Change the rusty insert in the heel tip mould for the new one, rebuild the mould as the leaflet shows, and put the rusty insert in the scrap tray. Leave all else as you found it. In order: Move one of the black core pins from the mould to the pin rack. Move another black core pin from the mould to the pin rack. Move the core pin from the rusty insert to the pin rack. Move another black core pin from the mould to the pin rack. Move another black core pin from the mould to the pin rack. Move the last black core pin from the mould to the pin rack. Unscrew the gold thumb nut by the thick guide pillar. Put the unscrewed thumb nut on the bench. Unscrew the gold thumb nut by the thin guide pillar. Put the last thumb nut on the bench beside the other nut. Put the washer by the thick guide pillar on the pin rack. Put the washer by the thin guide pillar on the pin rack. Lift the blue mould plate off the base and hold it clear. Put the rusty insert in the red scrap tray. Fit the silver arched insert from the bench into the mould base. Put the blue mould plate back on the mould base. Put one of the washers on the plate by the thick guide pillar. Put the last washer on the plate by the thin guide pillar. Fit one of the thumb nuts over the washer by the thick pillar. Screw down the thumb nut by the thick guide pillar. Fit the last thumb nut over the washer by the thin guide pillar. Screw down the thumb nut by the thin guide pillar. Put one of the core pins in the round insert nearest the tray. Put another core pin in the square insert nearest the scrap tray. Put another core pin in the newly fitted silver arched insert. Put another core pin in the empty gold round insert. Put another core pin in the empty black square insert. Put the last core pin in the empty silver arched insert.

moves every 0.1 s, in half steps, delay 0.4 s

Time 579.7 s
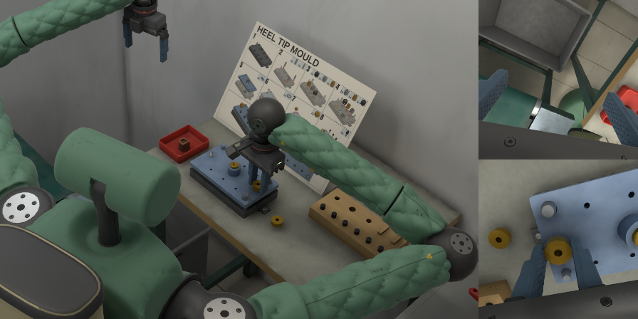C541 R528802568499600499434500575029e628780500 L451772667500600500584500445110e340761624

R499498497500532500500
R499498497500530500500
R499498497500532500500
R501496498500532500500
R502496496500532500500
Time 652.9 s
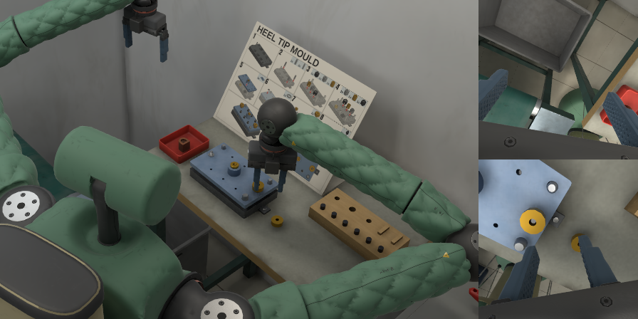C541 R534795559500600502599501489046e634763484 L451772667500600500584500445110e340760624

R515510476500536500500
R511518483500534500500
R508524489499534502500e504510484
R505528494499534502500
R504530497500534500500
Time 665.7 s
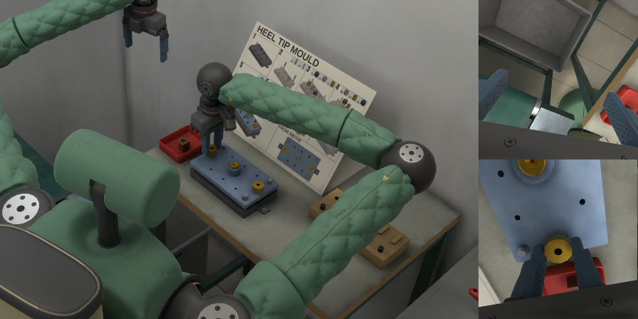C541 R499800600501600499422500437029e603746529 L451772667500600500584500445110e341761624

R501498498500576500500
R501496498500576500500
R501496498500576500500
R501496498501578498500
R501496498501576498500
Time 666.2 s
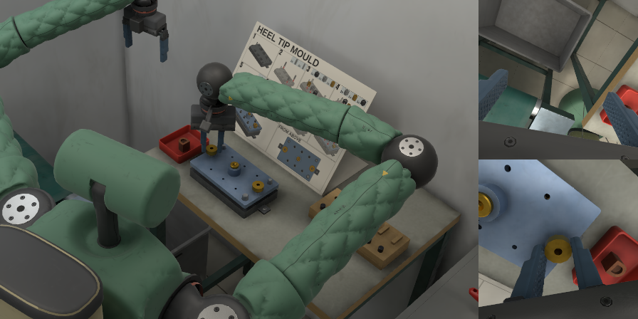C541 R499801599500600499401500511029e602740527 L451772667500600500584500445110e341761624

R501496498500576500500
R501496498500576500500
R501496498500576500500
R501496498501578498500
R501496498501576498500
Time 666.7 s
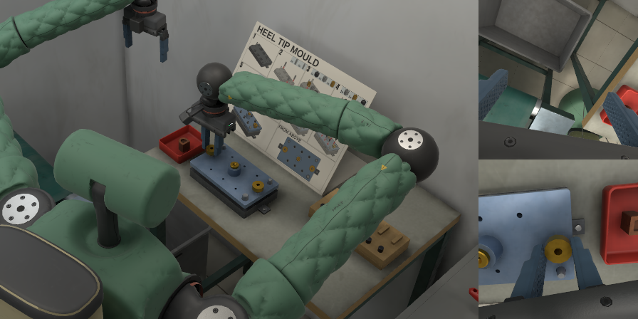C541 R499801599499600499427500568029e601735526 L451772667500600500584500445110e341761624

R501496498500576500500
R501496498500568500500
R501496498500548500500
R501496498500526500500
R501496498500516500500
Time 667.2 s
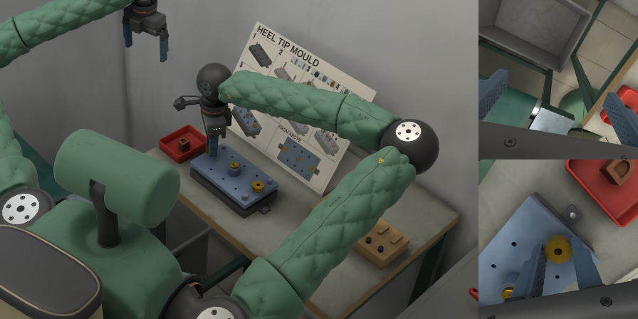C541 R499801599499600500488500599029e600728525 L451772667500600500584500445110e341761624

R501496498500514500500
R501496498500514500500
R501496498500514500500
R501496498500512500500
R501496498500512500500
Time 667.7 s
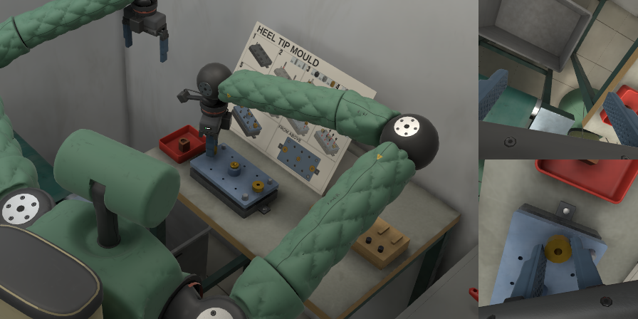C541 R499801599499600500522500597029e598724524 L451772667500600500584500445110e341761624

R501496498500514500500
R499496497500514500500
R498496499500514500500
R499496497500514500500
R501496498500512500500
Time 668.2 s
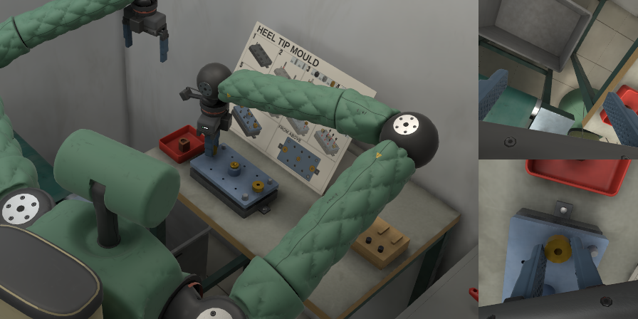C541 R499801599499600500536500593029e598722523 L451772667500600500584500445110e341761624

R503496499500512500500
R503496499500514500500
R501496498501516498500
R499496497501516498500
R497498496501514498505
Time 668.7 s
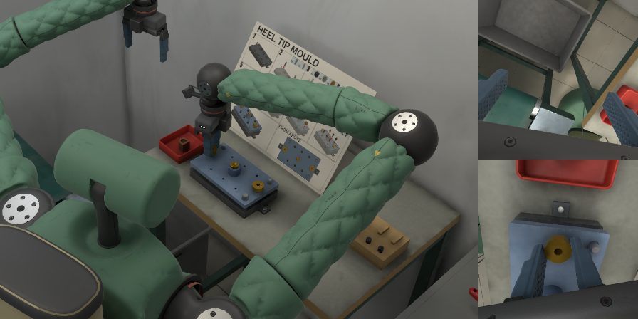C541 R498801599498600500548501588029e595716522 L451772667500600500584500445110e341761624

R499498497501514498500
R501498498500516500500
R501498498500516500500
R503498499501514498500
R503498499501514498500
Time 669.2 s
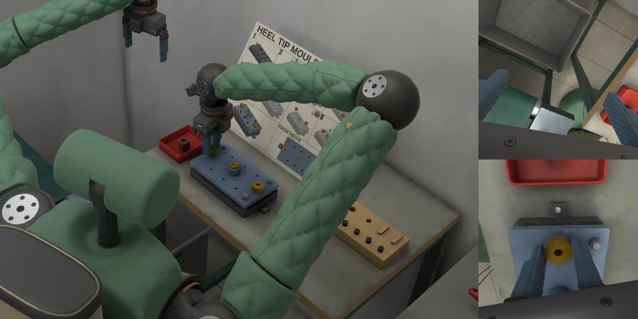C541 R498801599499600500558501581029e580694516 L451772667500600500584500445110e341761624

R501498498501516498500
R501498498503516499500
R501498498503516499500
R501496498500514500500
R501496498500514500500
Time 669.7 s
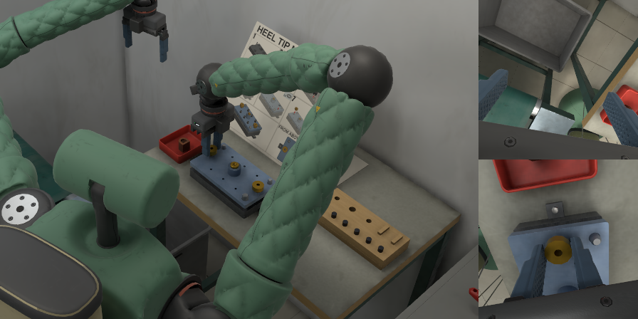C541 R498801599499600500570501571029e560676512 L451772667500600500584500445110e341761624

R501496498501516498500
R501496498501516498500
R501496498501514498500
hold
hold
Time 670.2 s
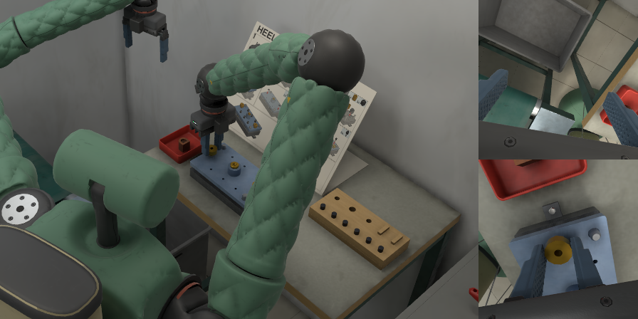C541 R498801599499600501580501560029e546668509 L451772667500600500584500445110e341761624

R502498496500500500516
hold
hold
hold
R499496497
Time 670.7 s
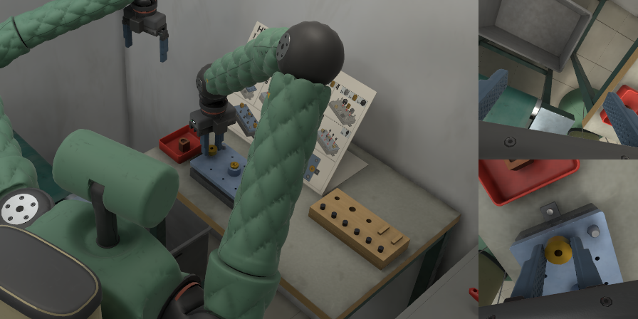C541 R498801599499600500583501555031e540666508 L451772667500600500584500445110e341761624

hold
hold
hold
hold
hold
hold
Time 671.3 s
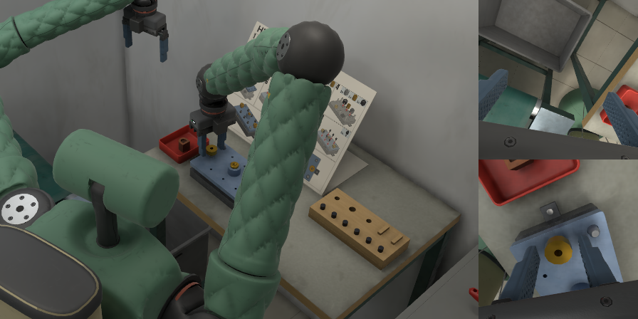C541 R498801599499600500583501555045e540665508 L451772667500600500584500445110e341761624

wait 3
R501498498500492500500
R501498498500470500500
R502498496500448500500
R502498496500438500500
R499496497502438501500
R499496497502438501500
R500498496500438500500
R499498497500438500500
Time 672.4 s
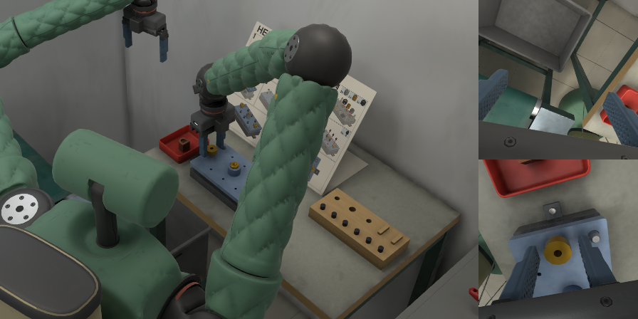C541 R498801599499600500570501571045e545668509 L451772667500600500584500445110e341761624

R499498497500436500500
R499498497500436500500
R502498496500440500500
R502496496500438500500
R499498497500438500500
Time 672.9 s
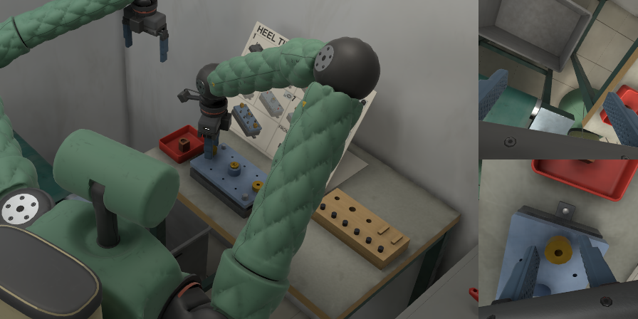C541 R498801599499600500514500599045e561677512 L451772667500600500584500445110e341761624

R499498497500438500500
R501498498500438500500
R501496498500436500500
R501496498500438500500
R500498496500440500500
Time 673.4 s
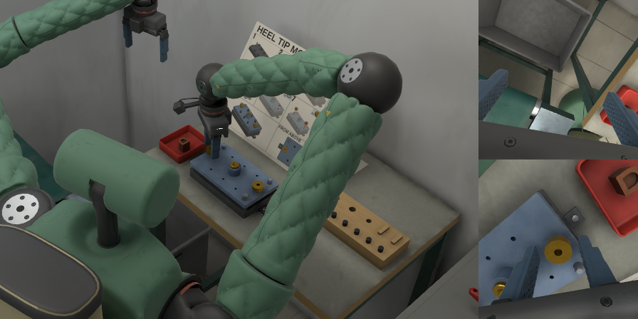C541 R499801599499600499457501590045e572686514 L451772667500600500584500445110e341761624

R500498496502438501500
R499498497501436503500
R501498498500436500500
R501498498500438500500
R499498497500438500500
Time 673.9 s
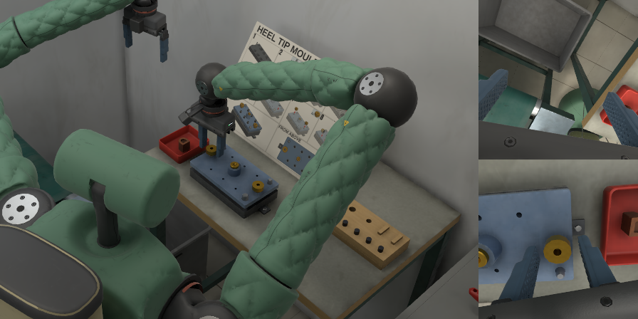C541 R499801599500600499415501552045e581695517 L451772667500600500584500445110e341761624

R499498497500438500500
R499496497500436500500
R502498496500438500500
R502498496500438500500
R502498496500446500500
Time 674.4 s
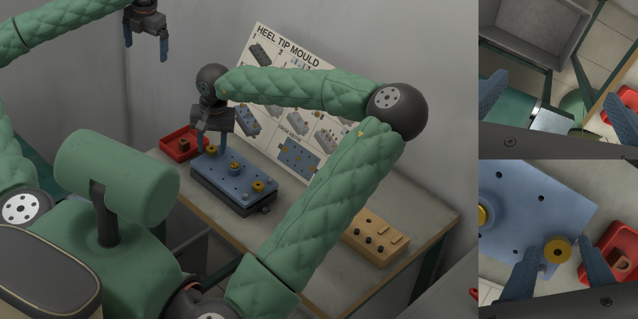C541 R499801599501600499400501496045e589705520 L451772667500600500584500445110e341761624

R501496498502468501500
hold
hold
hold
R499498497
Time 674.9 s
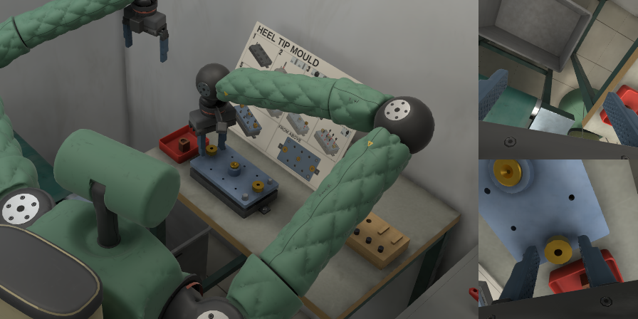C541 R499801599501600499414501448045e593712521 L451772667500600500584500445110e341761624

hold
hold
R499496497500500500496
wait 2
R502498496500500500496
R502498496500500500496
R501496498500500500496
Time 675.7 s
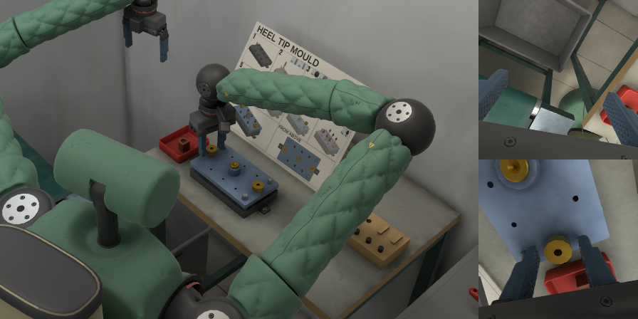C541 R499801600501600499417501445045e593713521 L451772667500600500584500445110e341761624

R499496497500500500496
R499498497500500500496
R499498497500500500496
R501496498500500500496
R500496496500500500496
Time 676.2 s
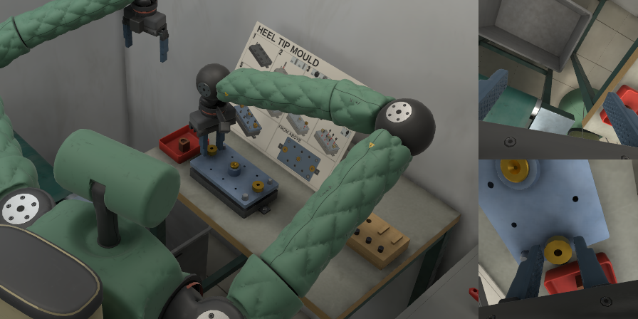C541 R499801600501600499417500445033e593713521 L451772667500600500584500445110e341761624

hold
R500496496500500500496
hold
R501496498500500500505
hold
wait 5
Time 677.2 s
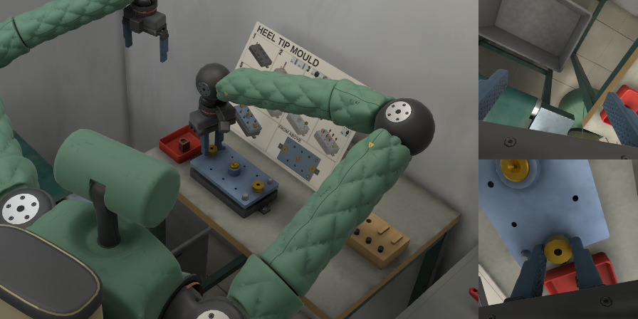C541 R499801600501600499416500445029e593713521 L451772667500600500584500445110e341761624

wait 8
R500496496502510501500
R500496496502540501500
R500496496500566500500
R500496496498580499500
R500496496500580500500
R499496497500582500500
R499496497500582500500
R500496496500580500500
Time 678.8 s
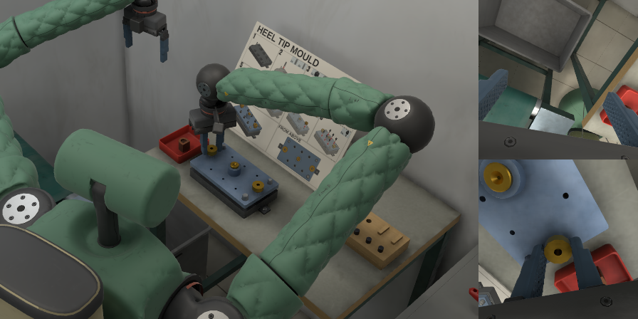C541 R499801600501600499405500469029e592710520 L451772667500600500584500445110e341761624

R500496496500582500500
R500496496500580500500
R499496497500580500500
R499496497500582500500
R499496497500580500500
